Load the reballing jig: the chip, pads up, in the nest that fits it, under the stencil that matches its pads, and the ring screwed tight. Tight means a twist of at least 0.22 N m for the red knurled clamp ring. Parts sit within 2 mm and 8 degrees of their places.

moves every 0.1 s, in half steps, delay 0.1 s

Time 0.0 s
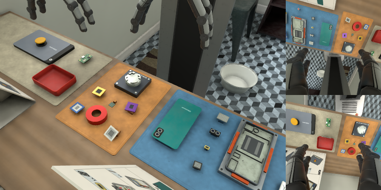C548 R454570381500600500593500463126t518426647i518574647m482574647r482426647e494534442 L520561353500600500407500537126t518574647i518426647m482426647r482574647e576525399

R502498502 L502498502
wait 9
R502504500 L502504500
R502516502e500518500 L502516502e500518500
R502532502e500534500 L502532502e500534500
R502546502e500546500 L502546502e500546500
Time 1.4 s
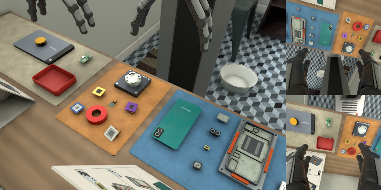C548 R455572381500600500593500463126t518426647i518574647m482574647r482426647e494535442 L520564353500600500407500537126t518574647i518426647m482426647r482574647e576527399

R502552500e500552500 L502552500e500552500
R502554500e500554500 L502554502e500554500
R502548502e500550500 L502548502e500550500
R502544502e500546500 L502546502e500546500
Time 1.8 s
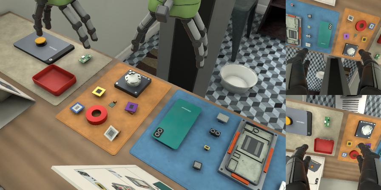C548 R455583381500600500593500463126t518426647i518574647m482574647r482426647e494546442 L520574353500600500407500537126t518574647i518426647m482426647r482574647e576537399

R502544502e500544500 L502544502e500544500
R502542502e500544500 L502542502e500544500
R502538502e500540500 L502538500e500540500
R500526502e498532498 L502526500e498532498
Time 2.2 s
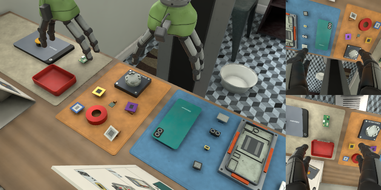C548 R455592381500600500593500463126t518426647i518574647m482574647r482426647e494555442 L520584353500600500407500537126t518574647i518426647m482426647r482574647e576547399

R502512500e500514498 L502512500e498514500
Re498504498 L500502502e498504500
R502498502
hold
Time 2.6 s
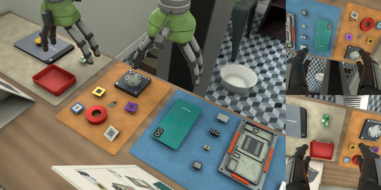C548 R455595381500600500593500463126t518426647i518574647m482574647r482426647e494559442 L520586353500600500407500537126t518574647i518426647m482426647r482574647e576550399

hold
R502502498t500503500i500497500m500497500r500503500 L504500499500496500500
R505502497t500509500i500491500m500491500r500509500 L507500497500492500500
R509502495500502500500t500512500i500488500m500488500r500512500 L511500496500488500500
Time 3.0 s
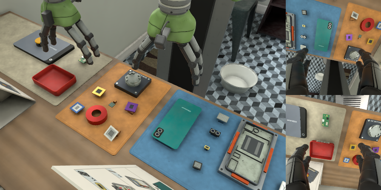C548 R455595381500600500593500463126t518428647i518572647m482572647r482428647e494559441 L520586353500600500407500536126t518574647i518426647m482426647r482574647e576551399

R511502494t500510500i500489500m500489500r500511500e502498500 L513500494500484500500e506498501
R512504490t500508500i500489500m500489500r500511500e500498498 L516500490500480500500e506498501
R514504488500502500500t500506500i500489500m500489500r500511500e500500498 L516498486500476500500e504500499
R514506486500504500500t500505500i500489500m500489500r500511500e499502496 L518500487500474500500e504504499
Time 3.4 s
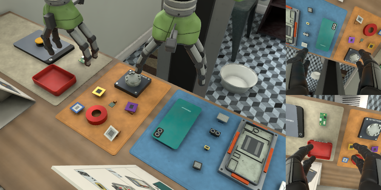C548 R456595379500600500592500462104t518440647i518559647m482559647r482441647e494559441 L522586351500600501403500526126t518574647i518426647m482426647r482574647e576550399

R515504484t500506500i500489500m500489500r500511500e499502496 L518500487500474500500e506500501
R514506486498502500500t500507500i500489496m500489496r500511496e499502496 L518500487498474500500e506498501
R514506486498502500500t500508500i500489492m500489492r500511492e500502498 L518500489498474500500e506498501
R514506488500504500500t500508499i500488486m500488486r500512486e501500496 L520500489500474500500
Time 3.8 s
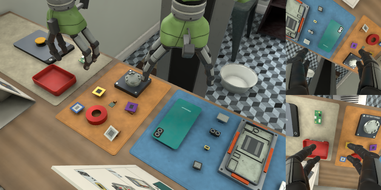C548 R459597375500600500592500460079t518449647i518543645m482543645r482457645e493560440 L526586348500600500400500505126t518574647i518426647m482426647r482574647e577550398

R514506488t500509496i500489487m500489487r500511487e499500496 L518500487500474500500
R514506486500502500500t500509493i500491491m500491491r500509491e499502496 L516500486500474500500
R514506486500502500500t500509489i500497496m500497496r500503496e499502496 L518500487500474500500
R514504486498502500500t500512487i500497499m500497499r500503499e501500496 L518500487500476500500e504496499
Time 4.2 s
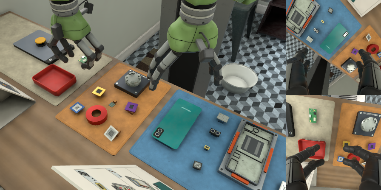C548 R462599372500600501591500458054t518460642i518530631m482530631r482470631e493560439 L529587345500600500401500487126t518574647i518426647m482426647r482574647e578551398

R514504486498502500500t500510492i500499500m500499500r500501500e501500496 L518500487500474500500e504496499
R514506486500504500500t500508501i500490497m500490497r500510497e499502494 L518500489500474500500
R516506486t500494505i500499500m500499500r500501500e499504492 L518500489498474500500
R514506486500502500500t500497499e499504492 L518500487498474500500
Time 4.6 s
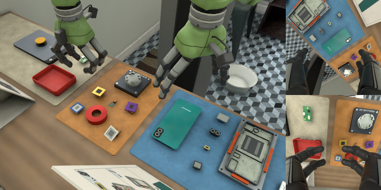C548 R464600370500600500590500456040t518471633i518527630m482527630r482473630e493560438 L533587342499600501404500471126t518574647i518426647m482426647r482574647e579551398

R514506486498502500500t500500495 L518500487500474498500
R512510490t500505495 L518498487500474500500e503490496
R511512494500502500500t500502498i500496498m500496498r500504498 L516498488500474500500
R511514494500502500500t500508497i500485493m500485493r500515493 L518500489500474500500
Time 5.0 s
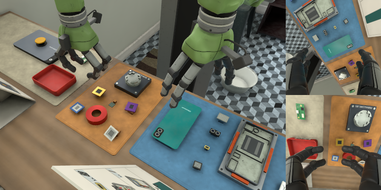C548 R467602366500600500589500455041t518471631i518527631m482527631r482473631e493561436 L537587338500600500413500451126t518574647i518426647m482426647r482574647e579551397

R511516494t500501499i500501500m500501500r500499500 L518500487500476500500
R511516494 L518500487500476500500
R511516494498502500500t500497501 L516500486500474500500e503496496
R511516492 L516500488500474500500
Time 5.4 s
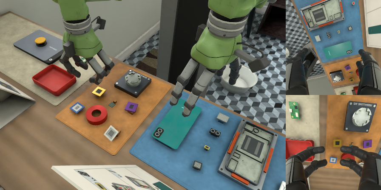C548 R469605365500600500589500454037t518473630i518525630m482525630r482475630e493562435 L540587336499600501423500436126t518574647i518426647m482426647r482574647e580551396

R509516493500502500500 L518500489498474500500
R509512495 L516500490498478500500
R509510497 L514500490500482500500
R507508497 L509500493500486498500
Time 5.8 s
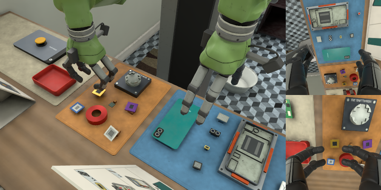C548 R471609363500600500588500453040t518472631i518528630m482528630r482472630e493564435 L543587333499600500435500424126t518574647i518426647m482426647r482574647e580551396

R504506499 L507498497500490498500
L504498499500494500500
hold
hold
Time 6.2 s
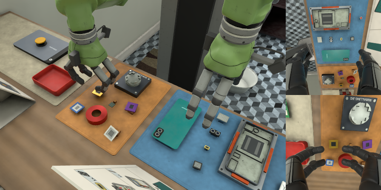C548 R472610363500600500588500453040t518472631i518528630m482528630r482472630e493565435 L544587332500600500440500420126t518574647i518426647m482426647r482574647e580551395

hold
hold
hold
R502498502 L501498504
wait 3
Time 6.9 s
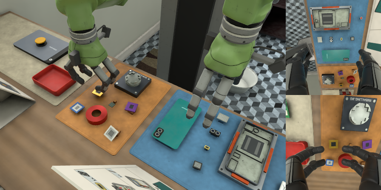C548 R472610363500600500588500453040t518472631i518528630m482528630r482472630e493565435 L544587332500600500440500420126t518574647i518426647m482426647r482574647e580551395

R502500502
R503502505
R503506509500502500500
R504508511
R506508511
